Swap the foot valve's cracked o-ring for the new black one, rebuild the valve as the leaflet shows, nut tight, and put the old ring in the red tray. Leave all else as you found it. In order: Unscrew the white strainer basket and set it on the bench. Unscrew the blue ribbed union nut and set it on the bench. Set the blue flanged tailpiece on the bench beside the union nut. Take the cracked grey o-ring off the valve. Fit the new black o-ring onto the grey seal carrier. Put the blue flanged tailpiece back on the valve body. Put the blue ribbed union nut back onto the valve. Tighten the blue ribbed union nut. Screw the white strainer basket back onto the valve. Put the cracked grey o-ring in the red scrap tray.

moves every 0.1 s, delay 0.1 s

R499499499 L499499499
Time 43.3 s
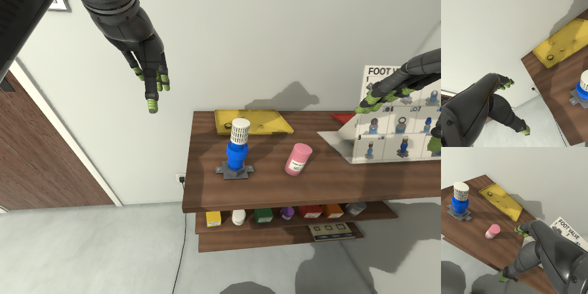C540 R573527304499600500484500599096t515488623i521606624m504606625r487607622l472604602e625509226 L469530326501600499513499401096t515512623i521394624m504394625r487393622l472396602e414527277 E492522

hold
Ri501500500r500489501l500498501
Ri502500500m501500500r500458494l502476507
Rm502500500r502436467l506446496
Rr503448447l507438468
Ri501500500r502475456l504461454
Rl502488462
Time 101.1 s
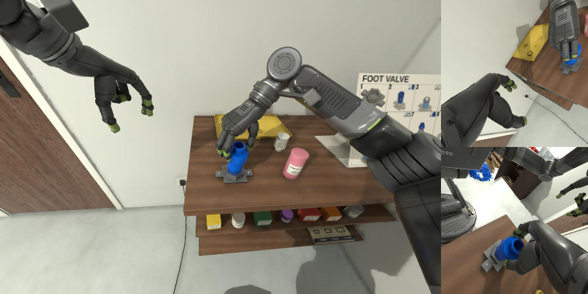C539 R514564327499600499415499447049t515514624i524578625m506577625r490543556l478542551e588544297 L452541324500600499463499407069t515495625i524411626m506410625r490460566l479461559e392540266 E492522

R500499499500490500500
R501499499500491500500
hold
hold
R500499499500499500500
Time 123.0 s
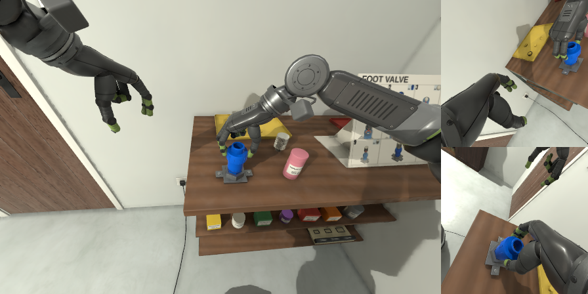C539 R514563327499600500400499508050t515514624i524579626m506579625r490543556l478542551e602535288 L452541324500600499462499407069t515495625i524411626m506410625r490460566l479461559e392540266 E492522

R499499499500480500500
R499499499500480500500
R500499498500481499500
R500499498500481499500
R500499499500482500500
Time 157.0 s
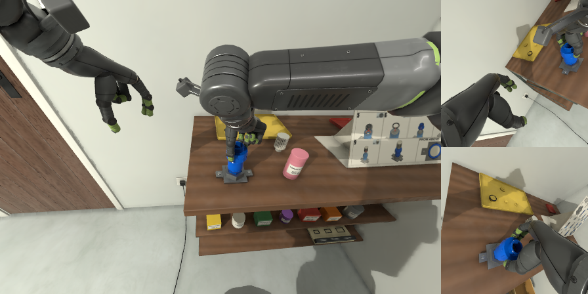C539 R512562327501600501552499586050t515513624i524578626m506578625r490540559l479540554e576508287 L452542325500600499463499407069t515495625i524411626m506410625r490460566l479461559e392540266 E492522

R500499498500497500500
R500499498500493500500
R500498498500490501500r499501498l500501499
R500498498500488501500
R500498498500487500500
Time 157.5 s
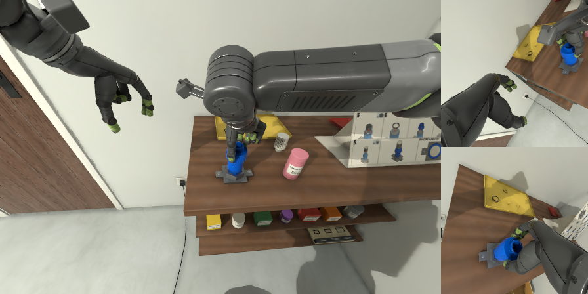C539 R512562326500600501543499590050t515513624i524578626m506578625r490542557l479541552e579509286 L452542325500600499463499407069t515495625i524411626m506410625r490460566l479461559e392540266 E492522

R500498499500486500500
R500498499500486500500
R500498499500485500500
R500499499500484500500e514505497
R501499499500484501500
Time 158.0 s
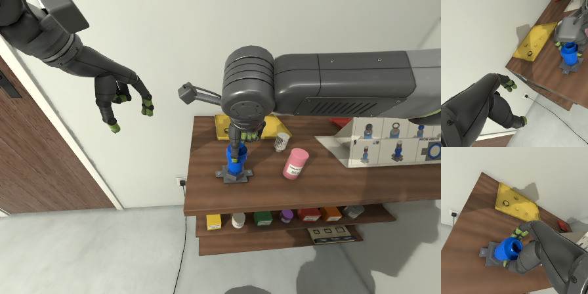C539 R512562326500600501519499598050t515513624i524578626m506578625r490542556l478542551e586511286 L452541325500600499463499407069t515495625i524411626m506410625r490460566l479461559e392540266 E492522

R501499499500483501500
R501499499500483500500
R501499499500482500500
R500499499500482500500
R500499499500481500500
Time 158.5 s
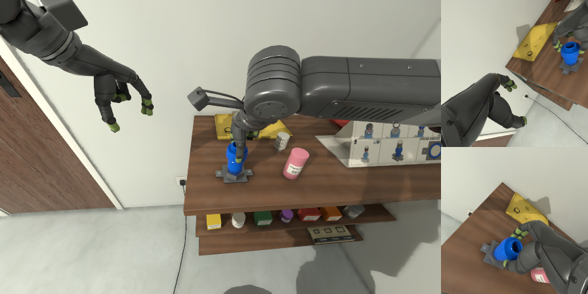C539 R513562326500600501489499599050t515513624i524578626m506578625r490542556l478542551e594515284 L452541324500600499463499407069t515495625i524411626m506410625r490460566l479461559e392540266 E492522

R501498498500481500500e514509497
R501498498500481500500
R501499498500481501500
R500499498500480501500
R501499498500480500500
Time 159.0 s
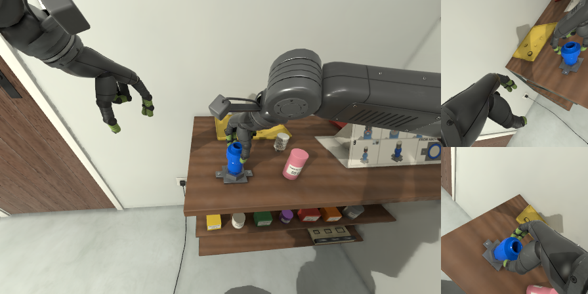C539 R513562326499600501458499591050t515513624i524578626m506578625r490542556l478542551e600521283 L452542325500600499463499407069t515495625i524411626m506410625r490460566l479461559e392540266 E492522

R501498498499479500500
R500498499499480500500
R500498499500479500500e505509500
R500498499500479500500
R501498499500479500500
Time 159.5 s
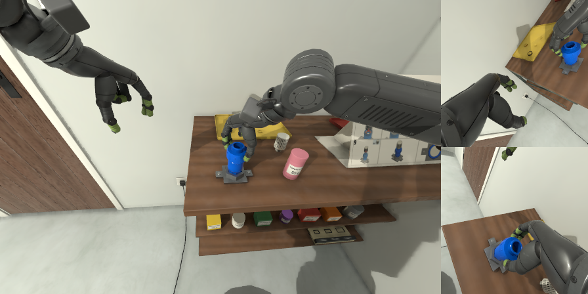C539 R514561326499600501428499570050t515513624i524578626m506578625r490542556l478542551e604525283 L452541324500600499463499407069t515495625i524411626m506410625r490460566l479461559e392540266 E492522

R501498499500479500500
R501499498500479500500t500521497i499489498r500501500l500500499
R500499498500479500500
R500498499500479500500
R500498499500479500500e494507507
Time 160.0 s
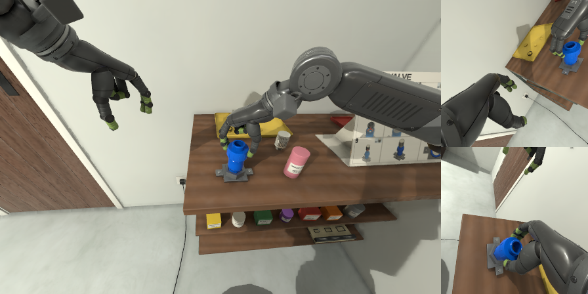C539 R514561326499600500408499540050t515513624i524578625m506578625r490543556l478542551e604531285 L452540324500600499462499407069t515495625i524411626m506410625r490460566l479461559e392539266 E492522

R500498499500479500500
R500498499500479499500
R500498499500479500500
R500498499500480500500
R500498498500480500500
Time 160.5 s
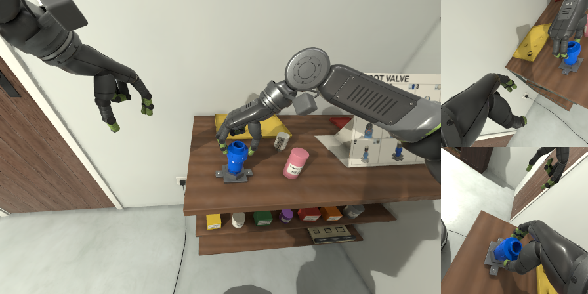C539 R514561327498600500400498505050t515513624i524578625m506578625r490543556l478542551e600536289 L452541324500600499463499407069t515495625i524411626m506410625r490460566l479461559e392540266 E492522

R500498498500480499500
R500498499500481500500e486501509
R500498499500481500500
R500498499500482500500
R500498499500482500500
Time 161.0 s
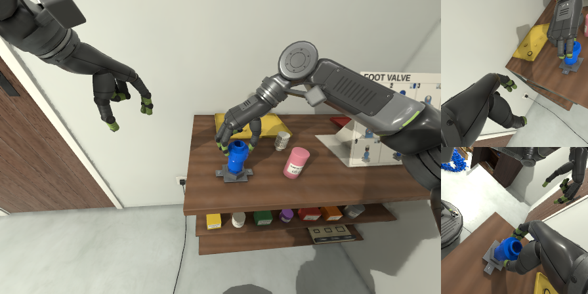C539 R514561327499600499404499471050t515513624i524578625m506578625r490543556l478542551e594537293 L452541324500600499463499407069t515495625i524411626m506410625r490460566l479461559e392539266 E492522

R500498499500483500500
R500498499500483499500
R500498500500484499500
R500499500500484500500
R500499499500485500500e484499506
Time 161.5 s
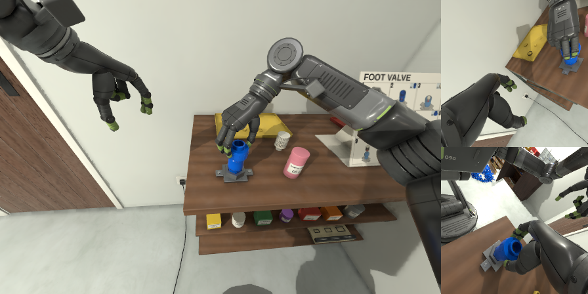C539 R514561327499600499417499445050t515513624i524578625m506578625r490543556l478542551e586538297 L452541324500600499463499407069t515495625i524411626m506410625r490460566l479461559e392539266 E492522

R500499499500485500500
R500499499500486500500
R501499499500486500500
R501499499500487500500
R501499498500488500500
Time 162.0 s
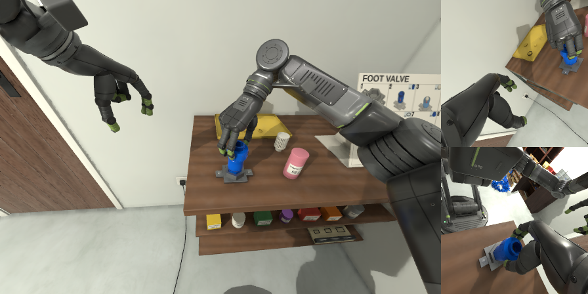C539 R514561328499600499433499425050t515513624i524578625m506578625r490543556l478542551e580538299 L452541324500600499462499407069t515495625i524411626m506410625r490460566l479461559e392540266 E492522

R501498498500491499500
hold
hold
hold
hold
hold
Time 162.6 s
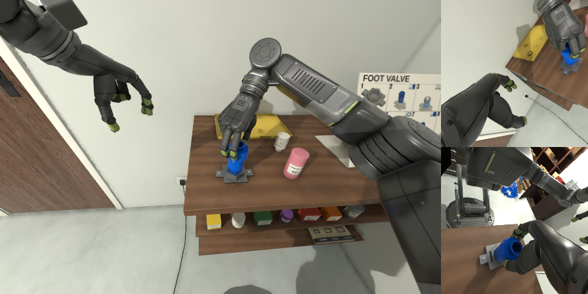C539 R514561328500600499441499419052t515511624i524578625m506578625r490543556l478542551e577538300 L452541324500600499463499407069t515495625i524411626m506410625r490460566l479461559e392540266 E492522

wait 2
Rt501511499i499495499m500495499
Rt501500500i500499500m500499500
Rt500499500i500501500m500501500
Rt500499500i500502500m500502500
R500499499t500499500i500502500m500502500
Rt500498500i500503500m500503500
Rt500494500i500507500m500507500r500499502l500499503
Rt500496500r500498506
Rr500499505l501498506
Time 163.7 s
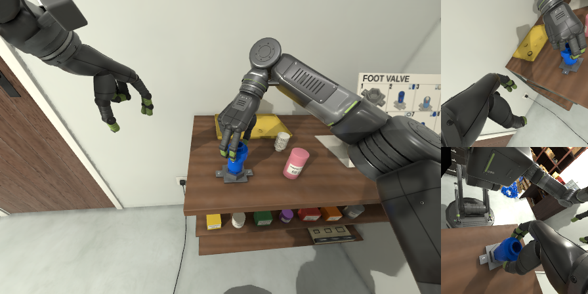C539 R514561328500600499441499419062t515507625i524584625m506584625r490542557l478541552e577538300 L452541324500600499463499407069t515495625i524411626m506410625r490460566l479461559e392540266 E492522

Rr500499503l501499503
Rr500500502
Rr500500502l500500502
Ri499500500r500500502
Rr500500502
Rr500500502l500500502
R501499499500502500500
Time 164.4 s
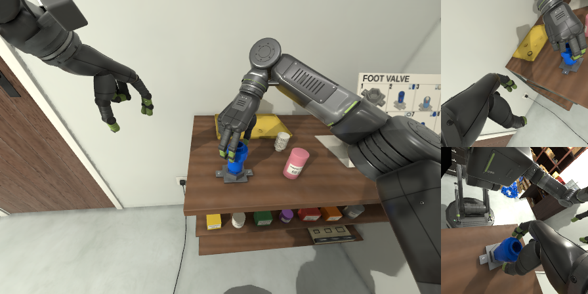C539 R514561328500600499441499419066t515506624i523587625m506587625r490541564l478540558e577538300 L452541324500600499463499407069t515495625i524411626m506410625r490460566l479461559e392540266 E492522

R501499499500510500500e509498497
R501499499501519500500r500499501
R501498499501526500500
R501498499500530501500
R501499499500533501500e529498487
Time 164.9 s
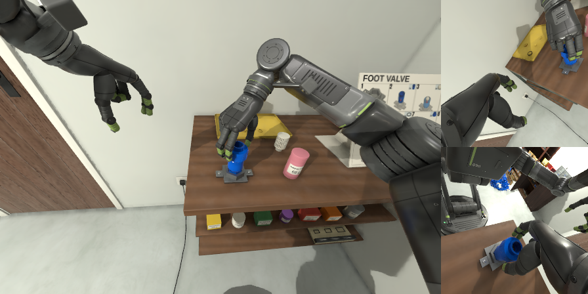C539 R514561327500600499421500439066t515506624i523587625m506587625r490540566l478539559e586538297 L452541324500600499462499407069t515495625i524411626m506410625r490460566l479461559e392540266 E492522

R500499499500535501500
R500498499501538500500
R501499499500539500500
R501498499500541500500e524488482
R500498499500542501500
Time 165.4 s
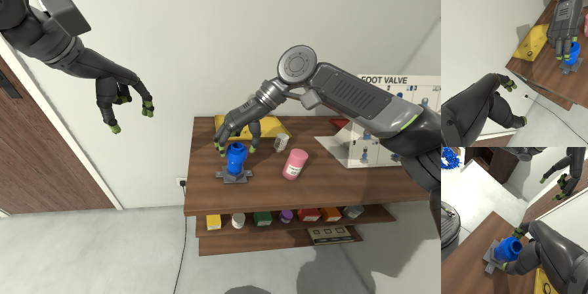C539 R514562328500600499400500497066t515506624i523587625m506587625r490540566l478539559e600535289 L452542325500600499463499407069t515495625i524411626m506410625r490460566l479461559e392540266 E492522

R500498498501543501500
R499499498500543500500e508480487
R499499498500543500500
R499498499500544500500
R500499499500544500500e487476497
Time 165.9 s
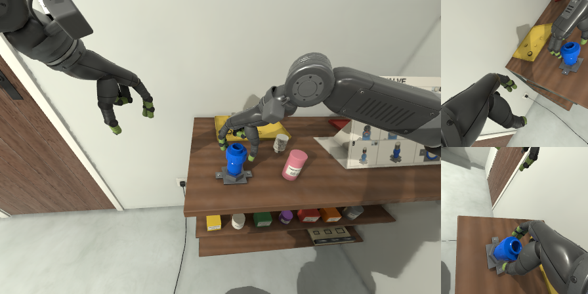C538 R513563327499600500425499566066t515506624i523587625m506587625r490540566l478539559e603526284 L452543326500600499463499407069t515495625i524411626m506410625r490460566l479461559e392541267 E492522

R499498500500543500500
R500499499500542500500
R500497499501541500500e472475503
R500498497501539500500
R499499498500537500500
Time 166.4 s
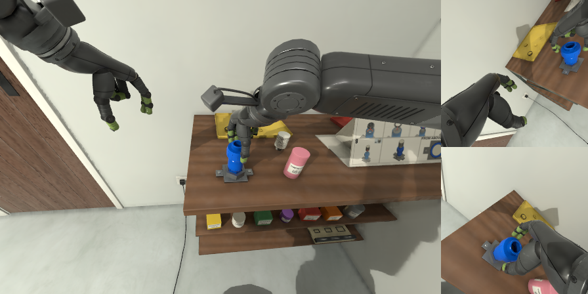C539 R513561326499600501488499599066t515506624i523587625m506587625r490540566l478539559e592512283 L452541324500600499462499407069t515495625i524411626m506410625r490460566l479461559e392539266 E492522

R499500499500534500500e467484506
R500499500500532500500
R501498499500529500500
R501499498500525500500
R500499499500516499500
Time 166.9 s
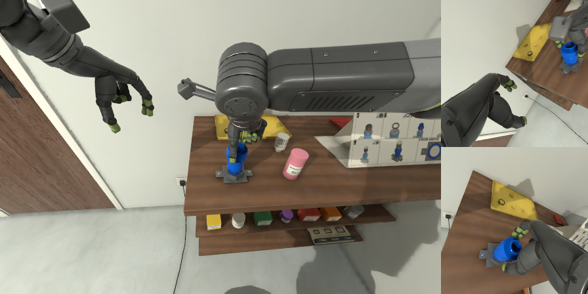C539 R512561326499600501543499590066t515506624i523587625m506587625r490540566l478539559e578507286 L452542325500600499463499407069t515495625i524411626m506410625r490460566l479461559e392540266 E492522

R500499499
hold
hold
hold
R501500499t500502500i500497500m500497500
Rt500503500i500498500m500498500
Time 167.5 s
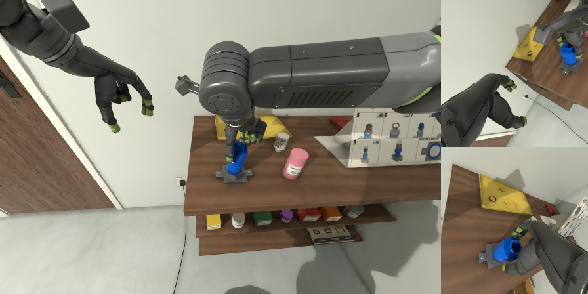C539 R512561326501600501551499586066t515506624i523587625m506587625r490540566l478539559e576506286 L452542325500600499463499407069t515495625i524411626m506410625r490460566l479461559e392540266 E492522

R501500500t501510500i500495500m500495499r500500498l501500499
Rt500504500m500496500r500500501l501500501
R501499499t500504500i500495500m500495500r500500501
Rt500498500i500495500m500496501r500500501
Ri500495500m500495500
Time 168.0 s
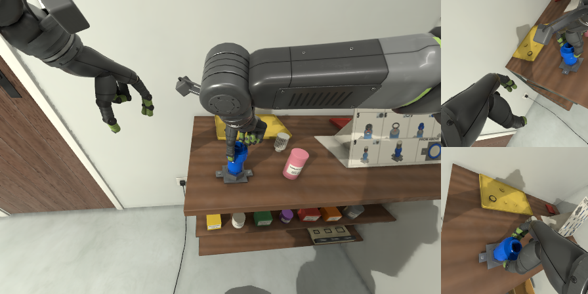C539 R513562326501600501551499586054t515511625i523581625m506580625r490540566l479539560e576507286 L452542325500600499463499407069t515495625i524411626m506410625r490460566l479461559e392540266 E492522

Rt500501500i500499500m500499500
Rt500511499i500498500m500498499r500500498l500500499
Rt501519498i500495500m500495499r500500497l500500497
Rt501522497i499491499m500491498
Rt501519498i499490499r500500497l501500497
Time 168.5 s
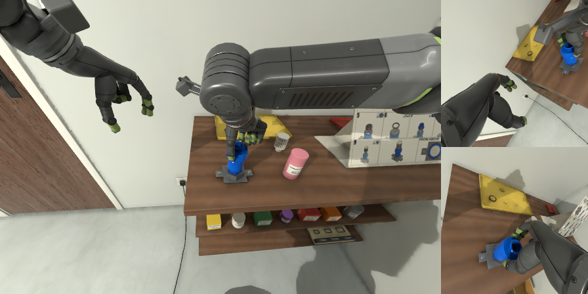C539 R513562326501600501551499586051t516514624i524580626m506580625r490540563l479540557e576507286 L452542325500600499463499407069t515495625i524411626m506410625r490460566l479461559e392540266 E492522

Rt501520497i499487498m500488497r500500497l501500498
R501499499500498501500l501500498
R501499499500494500500r500500497l500500498
R501499499500490500500l500500498e508501498
R500499499500488500500
R501499499500487500500r500501497l500501498
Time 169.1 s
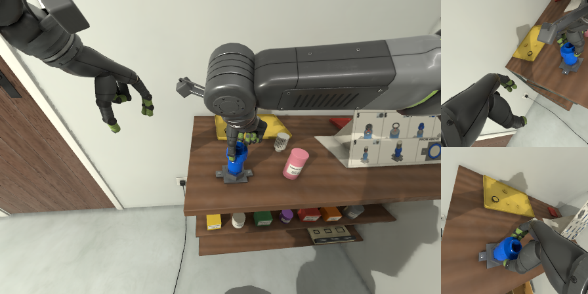C539 R513562326500600501543499590050t516514625i524579625m506579625r490540560l479540554e579507285 L452542325500600499463499407069t515495625i524411626m506410625r490460566l479461559e392540266 E492522

R501500499500486500500
R501500499500485500500
R500500499500485500500m500489498r500501499l500501499
R500499499500484500500
R500499498500484500500
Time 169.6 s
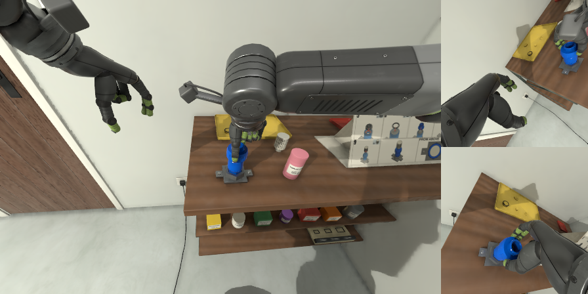C539 R513562326500600501520499598050t516514625i524579625m506579625r490541557l479541552e586510285 L452541325500600499463499407069t515495625i524411626m506410625r490460566l479461559e392540266 E492522

R500499498500483501500t500521496r499501499l500501499e515507497
R500499499500482501500
R500499499500482500500
R500499499500482500500
R500499498500481500500
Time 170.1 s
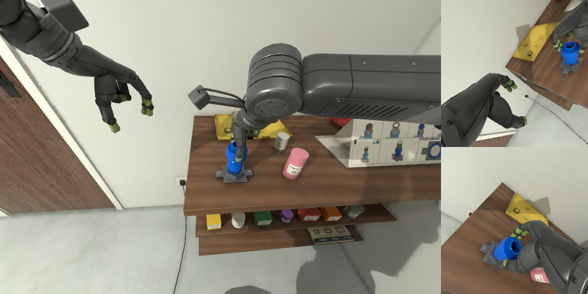C539 R513561326500600501490499599050t516514624i524579625m506579625r490542556l478542551e593514284 L452541325500600499463499407069t515495625i524411626m506410625r490460566l479461559e392540266 E492522

R500500498500481501500
R500500498500481501500e513510498
R500499499500481500500
R500499499500480500500
R501499499500480500500
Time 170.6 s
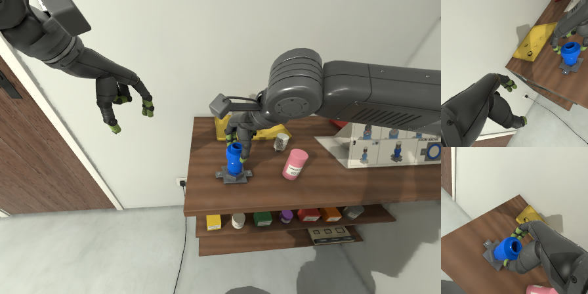C539 R513562327499600501457499590050t515514624i524579625m506579625r490542556l478542551e600520283 L452542325500600499463499407069t515495625i524411626m506410625r490460566l479461559e392541267 E492522

R501499499500480500500
R500499499500479500500
R500499499499479500500
R500499499499479500500
R500499499500480500500
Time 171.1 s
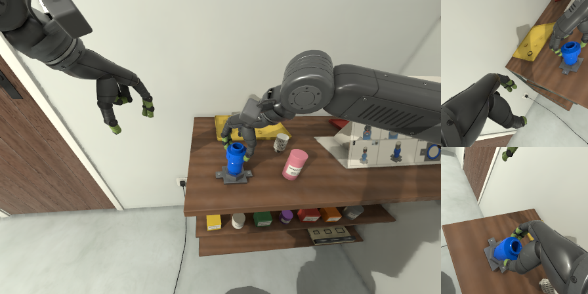C539 R514562327499600500428499570050t515514624i524579625m506579625r490542556l478542551e604526284 L452542325500600499463499407069t515495625i524411626m506410625r490460566l479461559e392540266 E492522

R500499499500479500500
R500499500500479500500e500509504
R500499500500479500500
R500499499500479501500
R500499498500479500500
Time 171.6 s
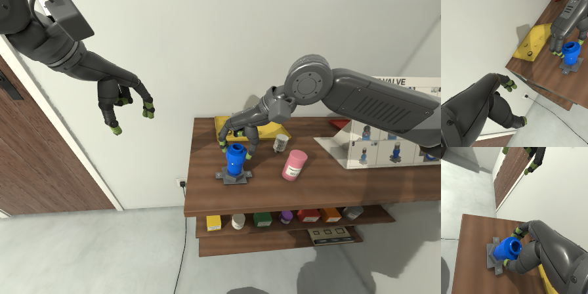C538 R514563328499600500408499539050t515514624i524579625m506579625r490542556l478542551e603532286 L452543326500600499463499407069t515495625i524411626m506410625r490460566l479461559e392541267 E492522

R500499499500479500500
R500499498500480500500
R500498498500480500500
R500498499500480500500
R500499499500480500500t502521497r500501500e489504509
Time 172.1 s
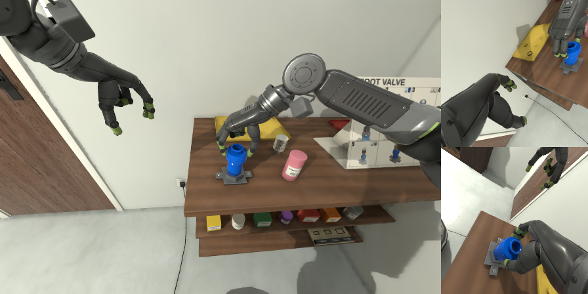C538 R514563328499600500400499505050t515514624i524579625m506579625r490542556l478542551e600537290 L452543326500600499463499407069t515495625i524411626m506410625r490460566l479461559e392541267 E492522

R500499499500480500500
R501499499500481500500
R500498498500481500500
R501499498500482500500
R500499498500482500500
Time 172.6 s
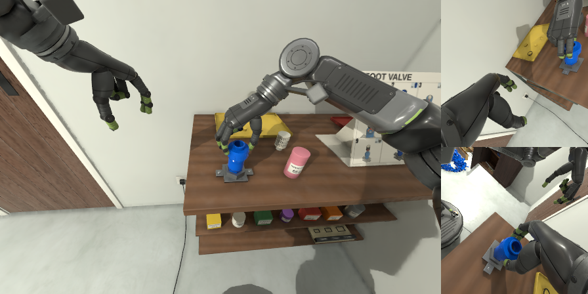C539 R514560326499600499404499471050t515514624i524579625m506578625r490543556l478542551e594536293 L452540324500600499462499407069t515495625i524411626m506410625r490460566l479461559e392539266 E492522

R499499499500483500500e484500508
R499499499500483499500
R500499499500484499500
R500500499500484500500
R500499499500485500500
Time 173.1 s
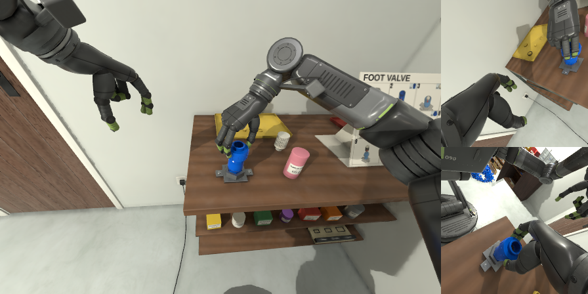C539 R514561327499600499417499444050t515514625i524579625m506578625r490543556l478542551e587537296 L452541324500600499463499407069t515495625i524411626m506410625r490460566l479461559e392539266 E492522

R500499499500485500500
R500499499500486500500
R500499499500487500500
R501498499500488500500
R500498499500488500500e486496503
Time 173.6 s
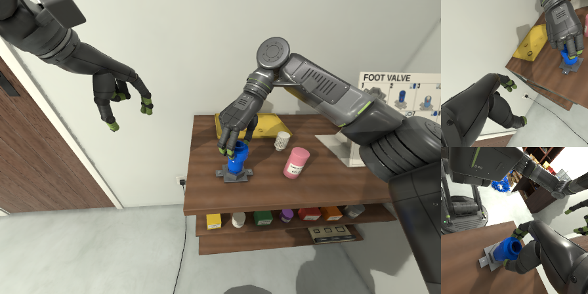C539 R514561327499600499433499426050t515514625i524579625m506578625r490543556l478542551e580538299 L452541324500600499463499407069t515495625i524411626m506410625r490460566l479461559e392539266 E492522

R500498499500491499500
hold
R501500498500499500500
R501499499t503522496i498489498
Rt503522496i498487498m500490498
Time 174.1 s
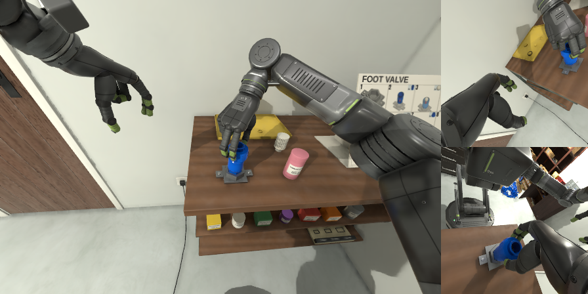C539 R513561328500600499441499419048t516515625i524578625m506577625r490543556l478542551e578537300 L452541324500600499463499407069t515495625i524411626m506410625r490460566l479461559e392540266 E492522

hold
hold
hold
hold
R501499499t500522496
hold
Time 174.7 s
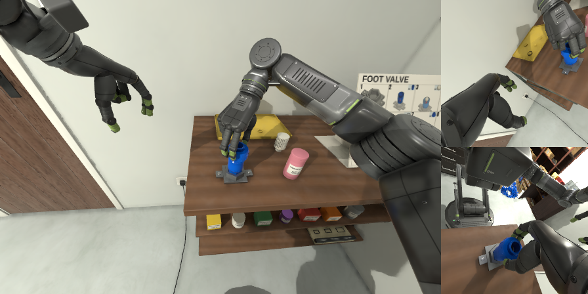C539 R513561328499600499441499419047t517515625i523578625m506576625r490543556l478542551e578537299 L452541324500600499463499407069t515495625i524411626m506410625r490460566l479461559e392540266 E492522

R501498499
R501497499
R500496499
R500496499
hold
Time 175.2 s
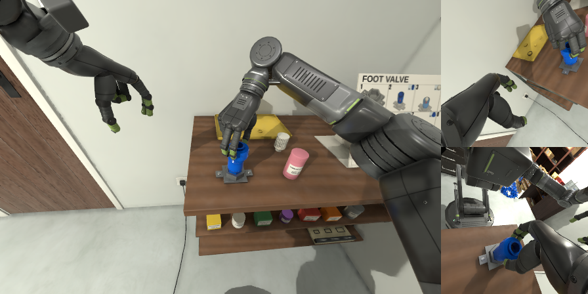C539 R514560328500600499441499419047t516515624i523578625m506576625r490543556l478542551e577537299 L452541324500600499463499407069t515495625i524411626m506410625r490460566l479461559e392540266 E492522

R501497499
hold
R500497499
R500497499
hold
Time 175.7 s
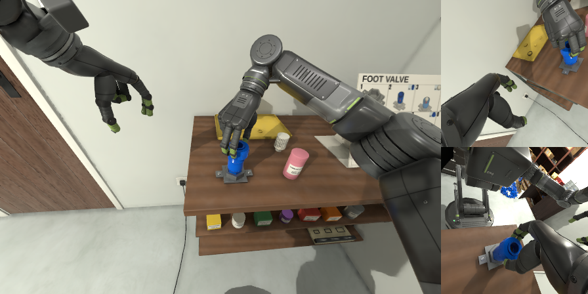C539 R514559328499600499441499419047t516515624i523578625m506576625r490543556l478542551e577536299 L452541324500600499463499407069t515495625i524411626m506410625r490460566l479461559e392540266 E492522

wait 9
R501497499
R501495499
R501493498
R500492498t500521496
R500491499
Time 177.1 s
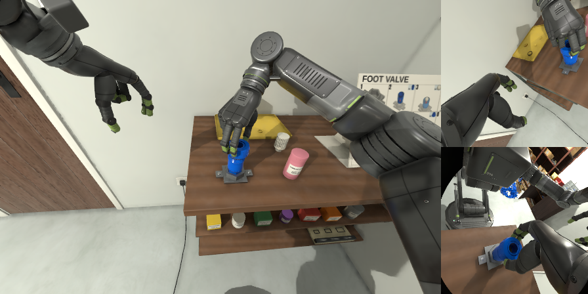C539 R514558328500600499441499419047t516515624i523578625m506576625r490543556l478542551e577535299 L452541324500600499463499407069t515495625i524411626m506410625r490460566l479461559e392540266 E492522

R500491500
R501491499
R501491498
R501492498
R501492498
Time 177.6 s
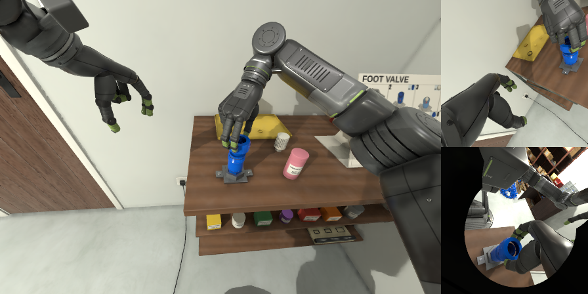C539 R514554328499600499441499419047t515515624i523578625m506576625r490543556l478542551e576534299 L452541324500600499463499407069t515495625i524411626m506410625r490460566l479461559e392540266 E492522

R501492499
R501492499
R501492499
R500493498
R500493499
